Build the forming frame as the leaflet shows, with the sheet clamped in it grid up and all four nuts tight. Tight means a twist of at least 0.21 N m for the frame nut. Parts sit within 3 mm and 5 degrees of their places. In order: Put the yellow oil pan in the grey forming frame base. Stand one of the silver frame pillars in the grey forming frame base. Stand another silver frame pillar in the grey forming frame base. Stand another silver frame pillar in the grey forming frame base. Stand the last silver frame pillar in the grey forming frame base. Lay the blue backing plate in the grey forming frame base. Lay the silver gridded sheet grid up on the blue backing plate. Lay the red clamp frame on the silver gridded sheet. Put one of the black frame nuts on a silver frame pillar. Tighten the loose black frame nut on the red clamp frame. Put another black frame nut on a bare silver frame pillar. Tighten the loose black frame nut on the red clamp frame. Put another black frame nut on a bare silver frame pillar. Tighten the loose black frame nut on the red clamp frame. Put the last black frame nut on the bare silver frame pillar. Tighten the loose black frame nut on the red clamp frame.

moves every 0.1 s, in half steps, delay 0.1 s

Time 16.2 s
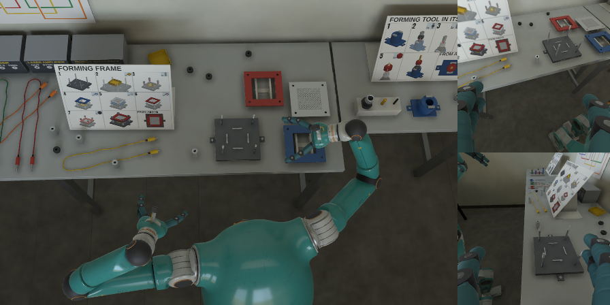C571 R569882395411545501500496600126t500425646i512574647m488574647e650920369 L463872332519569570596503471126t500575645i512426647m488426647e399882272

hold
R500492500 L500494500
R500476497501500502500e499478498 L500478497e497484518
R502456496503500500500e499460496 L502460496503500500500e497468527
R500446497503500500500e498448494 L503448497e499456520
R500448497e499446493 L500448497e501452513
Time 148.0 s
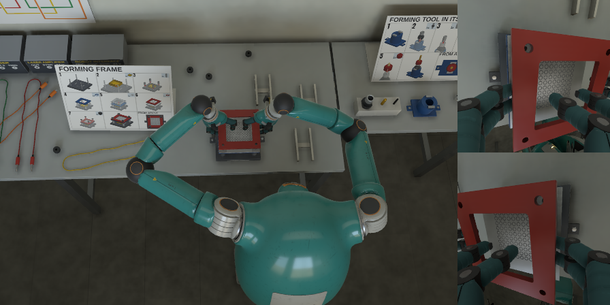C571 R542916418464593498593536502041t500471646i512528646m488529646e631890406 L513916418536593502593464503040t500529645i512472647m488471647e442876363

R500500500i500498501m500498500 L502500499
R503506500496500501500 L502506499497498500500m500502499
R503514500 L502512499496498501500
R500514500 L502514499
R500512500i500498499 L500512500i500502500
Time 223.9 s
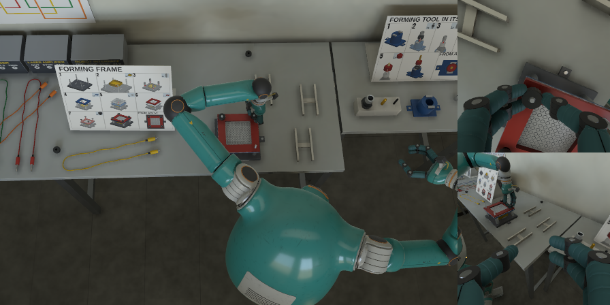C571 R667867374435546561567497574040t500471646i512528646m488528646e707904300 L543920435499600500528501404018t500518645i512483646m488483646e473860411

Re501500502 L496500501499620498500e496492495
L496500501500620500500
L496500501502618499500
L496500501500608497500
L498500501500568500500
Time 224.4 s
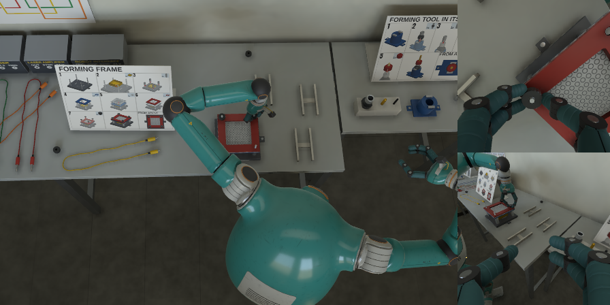C571 R667867374435546561567496574040t500471646i512528646m488528646e707904300 L542920435499600501425500433018t500517645i512483646m488483646e472859410

L498500501498524501500
hold
L498500501500500500500
hold
Lt500490496i500508497m500508497
L498500501500496500500t500496499i500503499m500503499
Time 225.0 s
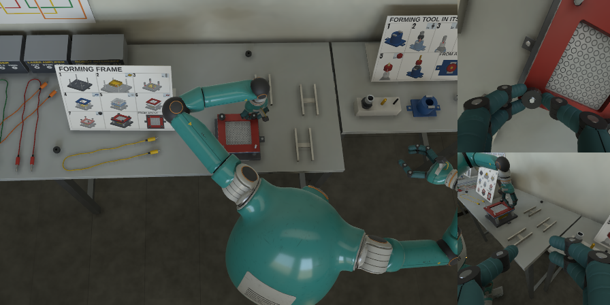C571 R667866374435546561567496574040t500471646i512528646m488528646e707904300 L542920435500600501409500459018t500517645i512483646m488483646e472859410

L497500500500490500500t500501500i500499500m500499500
L500500500500478500500t500502500i500498500m500498500
L500500500500462500500t500504500i500497500m500497500
L500500500501430502500t500504500i500496500m500497500
L502500499500398503500m500497500
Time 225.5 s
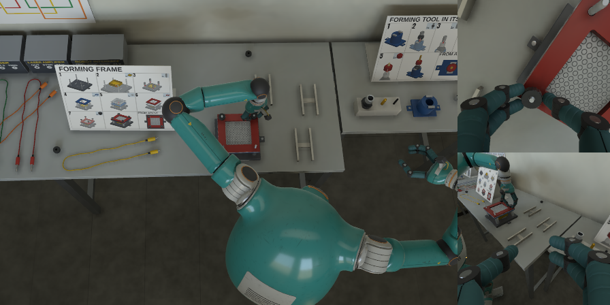C571 R667867374435546561567496574040t500471646i512528646m488528646e707904300 L542920435500600501421500439025t500521645i512479647m488479647e472859410

L503500497498386501500
L503500500500384500500t500502500
L503500500501382502500i500499500m500499500e503494503
L503500500501382502500
L503498500500384500500
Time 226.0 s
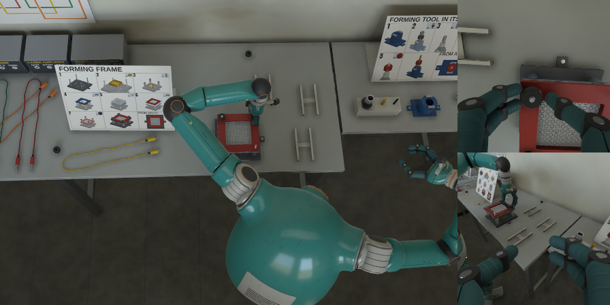C571 R667866374435546561567496574040t500471646i512528646m488528646e707904300 L542920435499600500516501401030t500524645i512477647m488477647e473859411

L501502502498384501500
L501500502500382500500
L501500502501382502500t500501501
L501500502500384503500
L501500502498384501500
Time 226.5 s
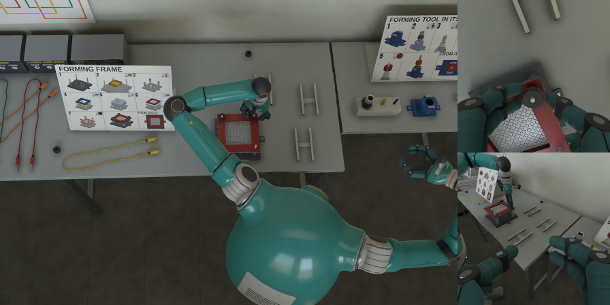C571 R667866374435546561567496574040t500471646i512528646m488528646e706904300 L543920435499600499595501470032t500525645i512476647m488476647e473859411

L500500503500382500500e499492498
L498500504501382502500
L498498501501384502500
L498500501498384501500
L498500501498384501500
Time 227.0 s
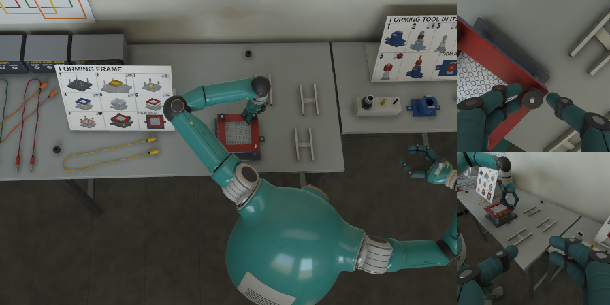C571 R667867374435546561567496574040t500471646i512528646m488528646e706903300 L543920436500600499570500572032t500525646i512476647m488476647e473858411

L498500501501382502500
L497500500501382502500
L497500500498382501500
L497500500498384501500e499492496
L499500498501384502500
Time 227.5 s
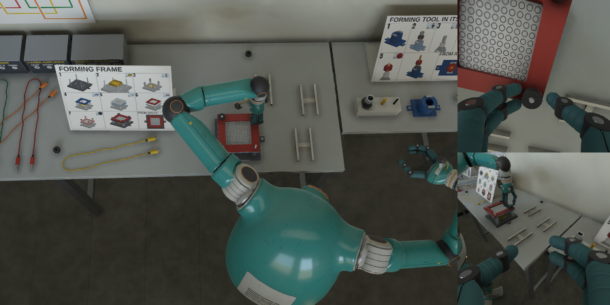C571 R667866374435546561567496574040t500471646i512528646m488528646e706903300 L542920436501600500466501594032t500525646i512476647m488476647e472858410

L500500497501384502500
L499498498500382500500
L499500498498382501500
L499500498498392501500
L499500498500432500500
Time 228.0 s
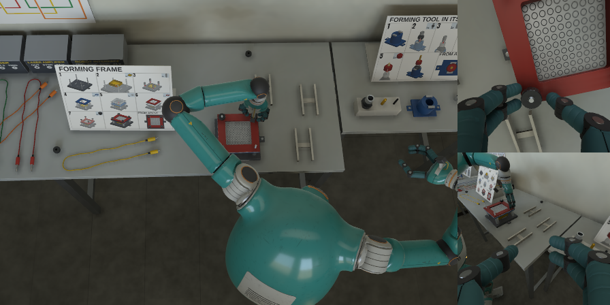C571 R667866374435546561567496574040t500471646i512528646m488528646e707904300 L542920435500600500401500514032t500525646i512476647m488476647e472857410

hold
L500500500500496500500
hold
hold
L500500500500502500500t500495500i500505500m500504500
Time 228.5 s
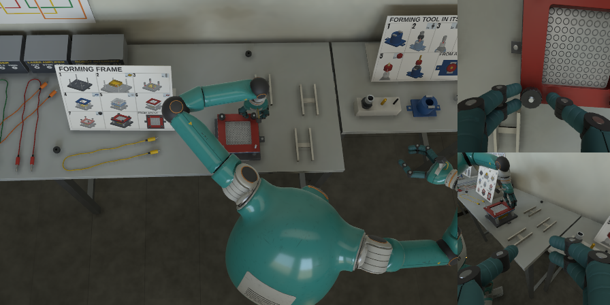C571 R667866374435546561567496574040t500471646i512528646m488528646e707904300 L542920435500600501400500493032t500525646i512476647m488476647e472857410

L500500500500504500500t500491500i500508500m500508500
Lt500495498i500504499m500504499
L500500500500504500500t500491497i500507498m500507498
L500500500500508500500t500487494i500511496m500510496
L500500500500518500500i500511496
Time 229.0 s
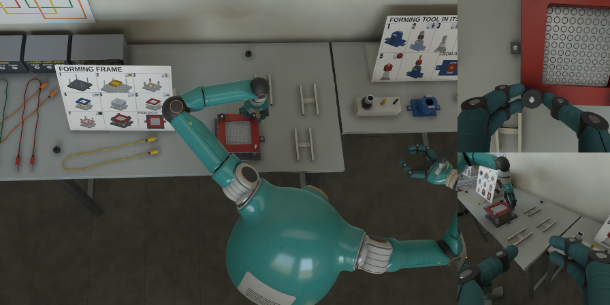C571 R667867374435546561567496574040t500471646i512528646m488528646e707904300 L542920435500600501400500497021t500519645i512480647m488481646e472857410

L500500500500556500500t500487495i500512496m500511497
L500500503500596500500m500511497e502492499
L500500503500614500500
L501498502500618497500
L501500502500618497500
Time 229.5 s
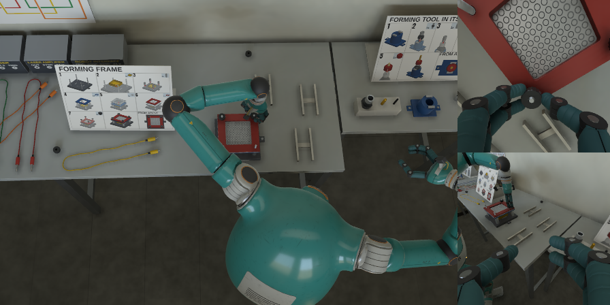C571 R667867374435546561567496574040t500471646i512528646m488528646e707904300 L542921436500600500424500565018t500517644i512482646m488482646e472856410

L501500502500620500500
L501500502500620500500
L503500500502618499500
L502500499502618499500
L502500499499620498500
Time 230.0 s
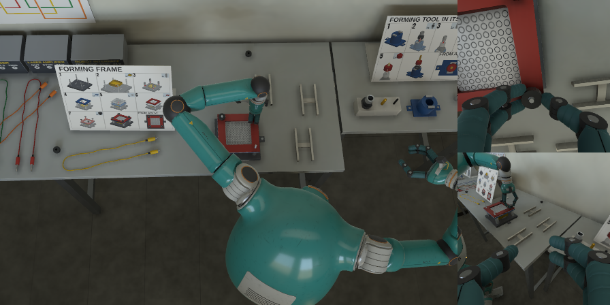C571 R667866374435546561567496574040t500471646i512528646m488528646e707904300 L543921436501600500525500597018t500517644i512482646m488482646e473858411

L502500499499620498500
L502500499502618499500e500500500
L500500497502618499500
L499500498500618500500
L499500498499620498500
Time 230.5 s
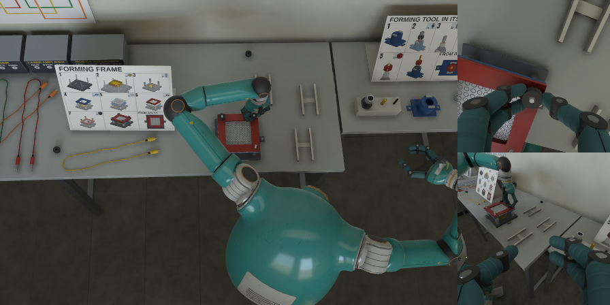C571 R667866374435546561567496574040t500471646i512528646m488528646e707904300 L543921435500600499598501520018t500518645i512482646m488483646e473859411

L499500498499620498500
L499500498502618499500e497496500
L499500498502618499500
L497500500499618498500
L497500500499618498500
